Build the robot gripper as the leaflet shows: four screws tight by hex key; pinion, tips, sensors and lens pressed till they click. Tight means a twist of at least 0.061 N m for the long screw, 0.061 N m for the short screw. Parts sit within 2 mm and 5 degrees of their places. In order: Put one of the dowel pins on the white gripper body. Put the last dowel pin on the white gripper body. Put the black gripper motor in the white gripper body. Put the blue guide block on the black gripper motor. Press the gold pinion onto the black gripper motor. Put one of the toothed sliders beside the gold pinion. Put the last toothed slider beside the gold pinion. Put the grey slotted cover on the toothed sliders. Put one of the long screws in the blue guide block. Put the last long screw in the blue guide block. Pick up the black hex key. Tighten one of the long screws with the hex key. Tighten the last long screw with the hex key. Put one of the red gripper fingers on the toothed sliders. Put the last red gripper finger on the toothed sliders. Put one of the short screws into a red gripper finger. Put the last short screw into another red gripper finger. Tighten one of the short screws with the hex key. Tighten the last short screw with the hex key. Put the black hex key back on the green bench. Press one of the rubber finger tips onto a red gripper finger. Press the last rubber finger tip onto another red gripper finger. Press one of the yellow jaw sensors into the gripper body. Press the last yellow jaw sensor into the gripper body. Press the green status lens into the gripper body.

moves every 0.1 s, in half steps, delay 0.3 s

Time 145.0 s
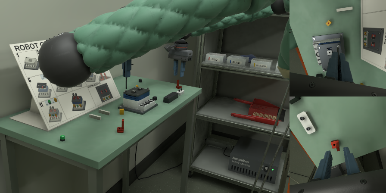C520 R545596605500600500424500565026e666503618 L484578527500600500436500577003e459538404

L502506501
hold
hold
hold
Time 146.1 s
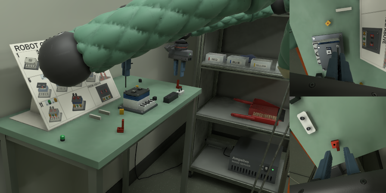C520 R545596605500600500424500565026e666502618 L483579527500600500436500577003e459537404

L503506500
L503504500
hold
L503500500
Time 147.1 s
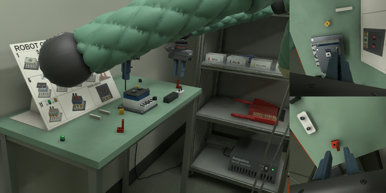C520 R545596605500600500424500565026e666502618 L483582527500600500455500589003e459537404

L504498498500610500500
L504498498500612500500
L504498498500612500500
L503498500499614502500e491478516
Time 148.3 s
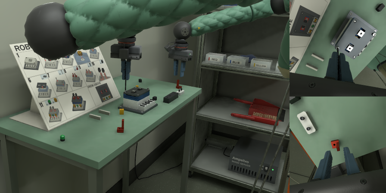C520 R545596605500600500424500565026e666503618 L483582527500600500592500461003e453522404

L500498500499608502500
L500498500499608502500e495486516
L500498500499610502500
L500498500500608503500
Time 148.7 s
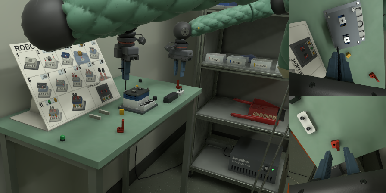C520 R545596605500600500424500565026e666503618 L483582527500600500536500407003e452518404

L502496501500606503500
L502496501500604503500e495486516
L502498501502608501500
L502498501502608501500
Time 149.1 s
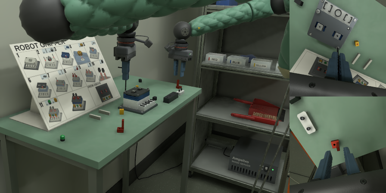C520 R545596605500600500424500565026e666503618 L483582527500600500456500410003e451515405

L502496501500606503500
L502496501502594501500
L502496501500556500500e498492513
L502496501502520501500
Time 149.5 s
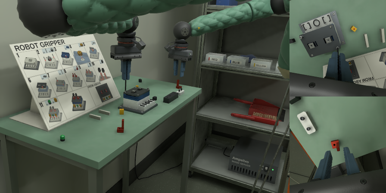C520 R545596605500600500424500565026e666503618 L483582527500600500404500471003e450511406

L502496501502504501500
hold
hold
L503490500502484501500
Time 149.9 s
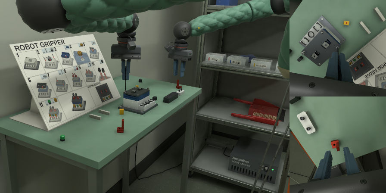C520 R545596605500600500424500565026e666503618 L483582527500600500400500496003e450510407

L503486500502464501500
L503484500500432503500
L503488500499406502500
L503492500500394500500
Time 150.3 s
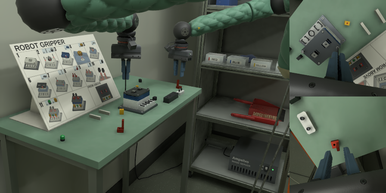C520 R545596605500600500424500565026e666503618 L483580527500600500402500478003e450510406

L504496498500392500500e504518508
L503496500502392501500
L503496500500392500500
L503496500500394500500e504518511
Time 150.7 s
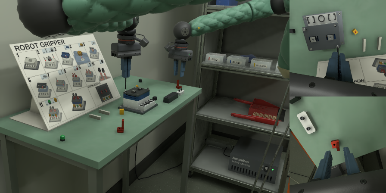C520 R545596605500600500424500565026e666502618 L483579527500600500447500415003e450513406

L503496500500394500500
L503496500500394500500
L504496498500394500500
L504496498500392500500e504518511
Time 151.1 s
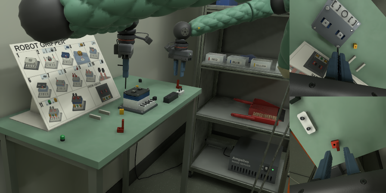C520 R545596605500600500424500565026e666502618 L483579527500600500525500403003e451516405

L503496500500394500500
L503494500500392500500
L503496500500388500500
L503496500500390500500
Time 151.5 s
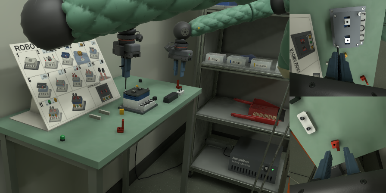C520 R545596605500600500424500565026e666503618 L483579527500600500587500452003e452519404

L503496500500390500500e506518512
L503496500500388500500
L503496500500386500500
L504496498500388500500
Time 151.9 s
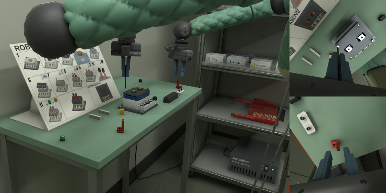C520 R545596605500600500424500565026e666503618 L483579527500600500598500522003e453523404

L503496500500390500500
L503496500500388500500e509524512
L504496501499388502500
L504496501499386502500
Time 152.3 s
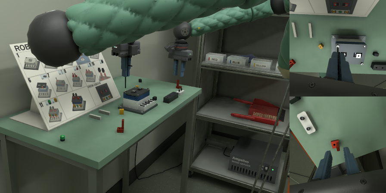C520 R545596605500600500424500565026e666503618 L483578527500600500539500592003e455528404

L503496500502394501500
L501496498502400501500e511526508
L503496500500422500500
L503496500500460500500
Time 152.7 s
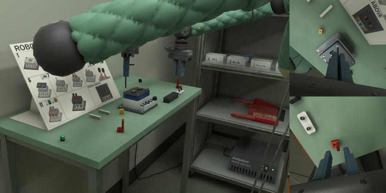C520 R545596605500600500424500565026e666503618 L483578527500600500467500594003e457533404

L503496500
hold
hold
hold
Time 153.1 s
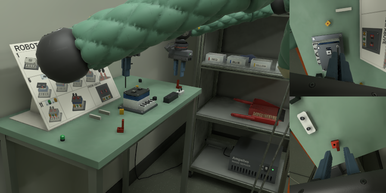C520 R545596605500600500424500565026e666502618 L483578527500600500435500576003e458536404

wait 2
L503504500
L503512500
L503514500
L503510500
L503506500
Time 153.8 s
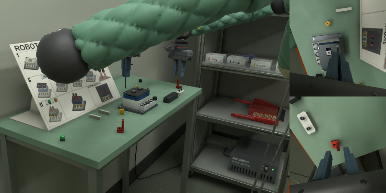C520 R545596605500600500424500565026e666502618 L483580527500600500436500577003e459536404

L503504500
hold
hold
L503498500500546500500
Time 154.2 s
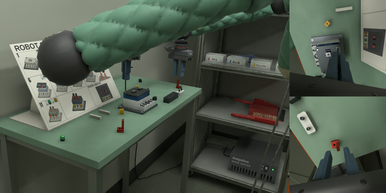C520 R545596605500600500424500565026e666502618 L483582527500600500436500577003e459537403

L503498500500594500500e489478512
L503498500500612500500
L503498500500610500500
L503498500500612500500
L504498498500614500500e490476513
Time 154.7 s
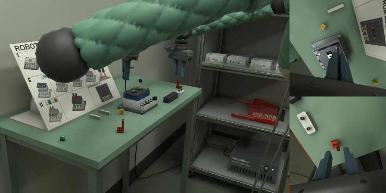C520 R545596605500600500424500565026e666503618 L483582527500600500475500597004e457533404

L504498498500612500500
L503498500499612502500
L501498498500612500500
L501498498498614499500
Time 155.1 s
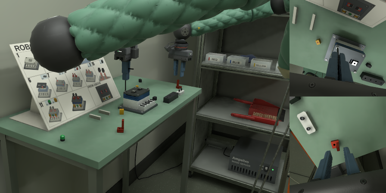C520 R545596605500600500424500565026e666503618 L483582527500600500557500582003e455527404

L501498498499612502500e492480514
L501498498499612502500
L501498498500610500500
L501496498500612500500
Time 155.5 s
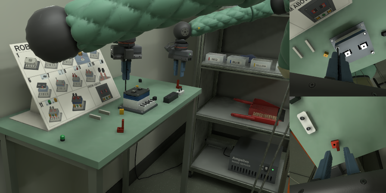C520 R545596605500600500424500565026e666503618 L483582527500600500600500501003e453523404

L502496501499608502500
L502496501499606502500e494484518
L502496501499608502500
L502496501502608501500
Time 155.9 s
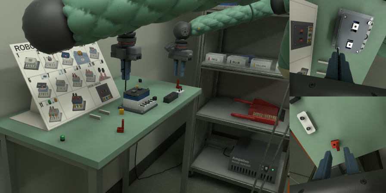C520 R545596605500600500424500565026e666503618 L483582527501600501576500435003e452519404

L503498500502608501500
L502498501502608501500e496486515
L502496501500610503500
L502496501502608501500
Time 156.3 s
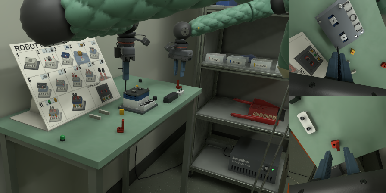C520 R545596605500600500424500565026e666503618 L483582527500600500496500400003e451516405

L502496501502608501500
L502496501502608501500
L502496501502608501500e496488515
L502496501502596501500
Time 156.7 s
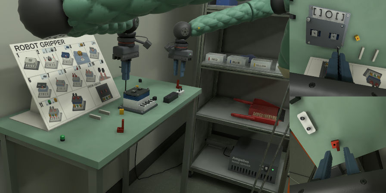C520 R545596605500600500424500565026e666502618 L483582527500600500424500435003e450512406

L502496501502558501500
L502496501502520501500
hold
L502496501502500501500
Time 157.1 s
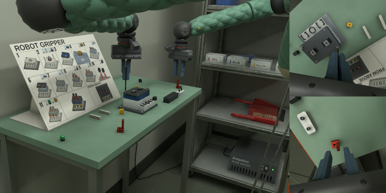C520 R545596605500600500424500565026e666503618 L483582527500600499400500494003e449509407

hold
hold
L503490500502484501500
L503486500502464501500
L503484500502434501500
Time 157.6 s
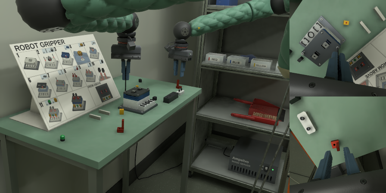C520 R545596605500600500424500565026e666503618 L483582527500600499400500497003e449509407

L503488500500406500500e502508511
L503492500500394500500
L503494500500394500500
L503496500500392500500
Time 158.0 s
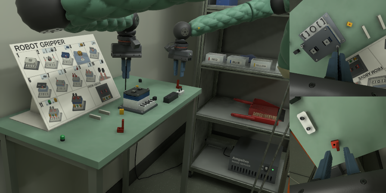C520 R545596605500600500424500565026e666502618 L483580527500600500408500461003e450510406

L501496498499394502500
L501496498499394502500
L504496498500394500500e504516511
L504496498500392500500
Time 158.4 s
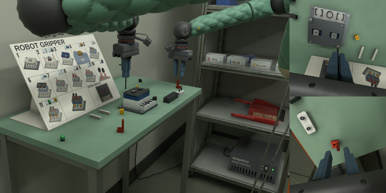C520 R545596605500600500424500565026e666502618 L483579527500600500465500406003e450513405

L503496500500394500500
L503496500500392500500
L503496500500392500500
L504498501500394500500e504518511
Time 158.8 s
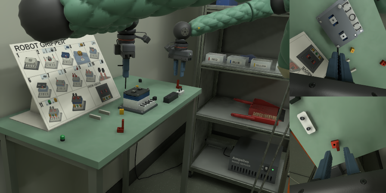C520 R545596605500600500424500565026e666502618 L483579527500600500552500415003e451516405

L504496501499394502500
L503496500499392502500
L503496500502392501500
L503494500502390501500e507522508
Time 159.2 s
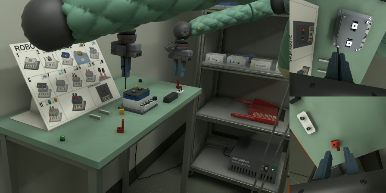C520 R545596605500600500424500565026e666503618 L483579527500600500598500479003e452520405

L504496498500386500500
L503496500500386500500
L503496500500388500500e507524510
L503496500500386500500
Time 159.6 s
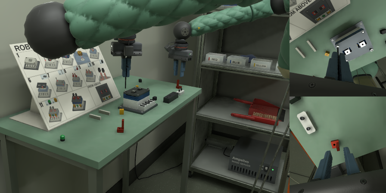C520 R545596605500600500424500565026e666502618 L483579527500600500587500549003e454524404

L503496500500388500500
L503496500502390501500
L503496500502392501500e510524510
L503496500500402500500
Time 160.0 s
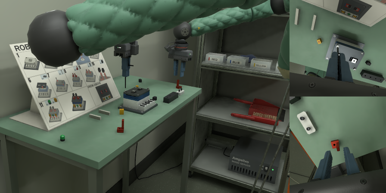C520 R545596605500600500424500565026e666503618 L483579527500600500520500598003e455529404

L503496500500418500500
L503498500499456502500
L503496500
hold
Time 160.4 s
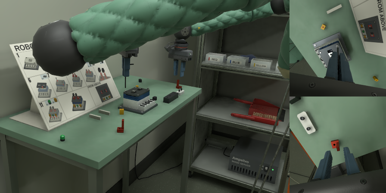C520 R545596605500600500424500565026e666503618 L483578527500600500446500584003e457534404

hold
hold
hold
hold
L503506500
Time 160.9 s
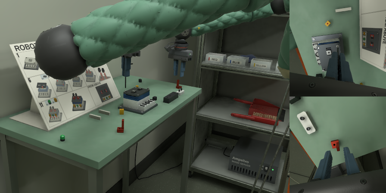C520 R545596605500600500424500565026e666503618 L483578527500600500436500577003e458534404

L503512500
L503512500
L503508500
L503506500
L503504500
hold
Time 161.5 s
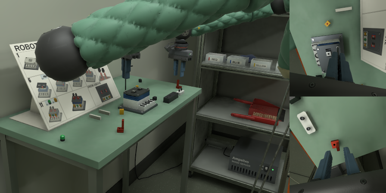C520 R545596605500600500424500565026e666503618 L483581527500600500436500577003e458535404

hold
L503498500500546500500
L503498500500594500500e490478510
L503498500500610500500
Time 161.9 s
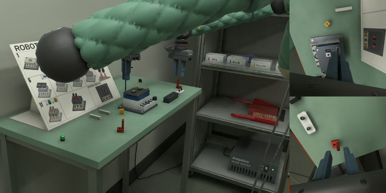C520 R545596605500600500424500565026e666503618 L483582527499600500436500577003e458535404

L503498500500610500500
L503498500500610500500
L503498500500612500500e492480514
L503498500500614500500
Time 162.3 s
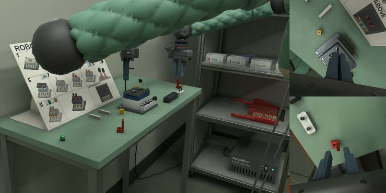C520 R545596605500600500424500565026e666503618 L483582527499600500508500600003e456530404

L503498500500612500500
L501498498500612500500
L501498498500614500500e492480514
L501496498500614500500
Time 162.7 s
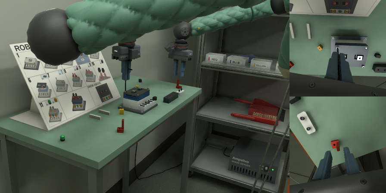C520 R545596605500600500424500565026e666503618 L483582527500600500579500561003e454525404

L503496500499610502500
L503498500499606502500
L501496498500606500500
L501496498500606500500e495484514
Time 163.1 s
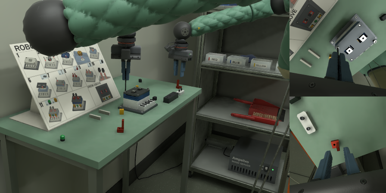C520 R545596605500600500424500565026e666503618 L483582527500600500598500480003e452521404

L503496500500606503500
L502496501499606502500
L502496501500608500500
L502496501500604500500e496486515
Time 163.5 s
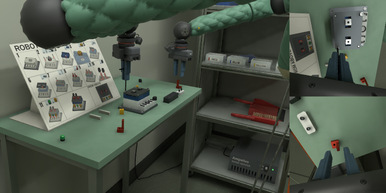C520 R545596605500600500424500565026e666503618 L483582527500600500554500416003e451517405

L503496500502606501500
L502496501502608501500
L502496501502608501500
L502496501502610501500e497488518
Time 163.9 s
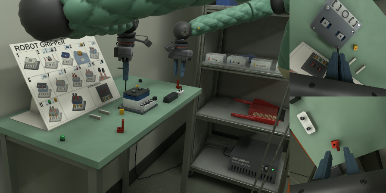C520 R545596605500600500424500565026e666502618 L483582527500600500477500403003e450513406

L502496501502608501500
L502496501502608501500
L502496501502598501500
L502496501502562501500
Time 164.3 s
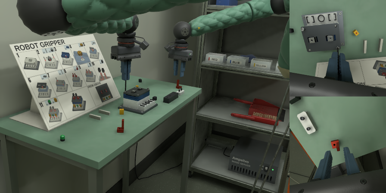C520 R545596605500600500424500565026e666503618 L483582527500600499409500459003e450510407

L503496500502522501500
hold
L503496500502500501500
hold
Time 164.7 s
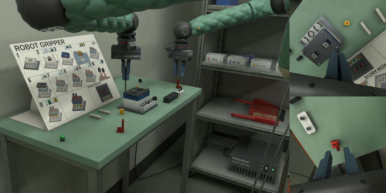C520 R545596605500600500424500565026e666503618 L483582527500600500400500496003e449509407

hold
L502490501500484500500
L503486500500464500500e500502513
L503484500502434501500e500502510
L503488500502408501500e503512510
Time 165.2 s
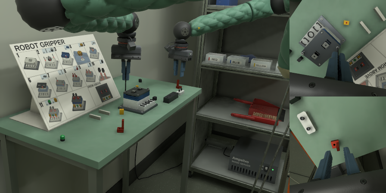C520 R545596605500600500424500565026e666502618 L483581527500600499401500488003e449509407

L503492500500396500500e504520508
L503496500500392500500e504518511
R503498500 L503496500500392500500
L503496500500392500500
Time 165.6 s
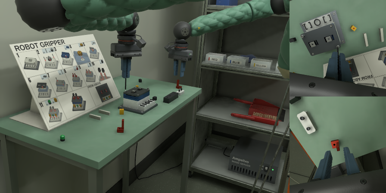C520 R545596605500600500424500565026e666502618 L483580527500600500424500435003e450510406

L501496498499392502500
L501496498499394502500
L503496500500392500500e503514512
L504496498500390500500
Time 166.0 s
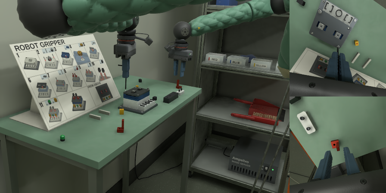C520 R545596605500600500424500565026e666502618 L483580527500600500495500400003e450513405

L504496498500392500500
L506496499500392500500
L504494501500394500500
L503496500500394500500
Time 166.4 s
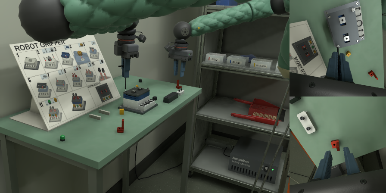C520 R545596605500600500424500565026e666502618 L483579527500600500570500428003e451516405

L503496500500396500500e504516511
L503496500500394500500
L503494500500388503500
L503496500499388502500
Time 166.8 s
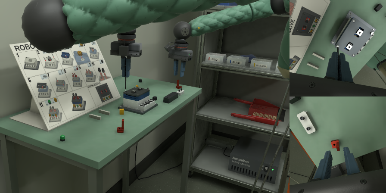C520 R545596605500600500424500565026e666503618 L483579527500600500600500499003e452520404

L503498500500388500500
L503496500502388501500e507522510
L503496500502386501500
L503494500500388500500
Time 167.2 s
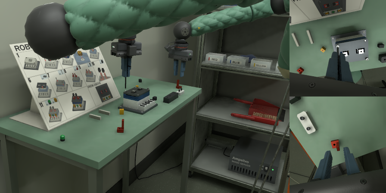C520 R545596605500600500424500565026e666503618 L483579527500600500567500574003e454525404

L503496500500388500500e509524512
L503496500500390500500
L503496500500402500500
L504498501502422501500
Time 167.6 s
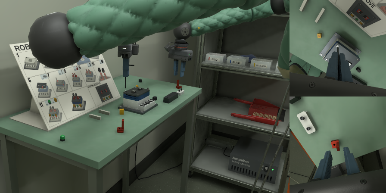C520 R545596605500600500424500565026e666503618 L483578527500600500477500597003e455529404

L503498500502456501500
hold
hold
L503496500
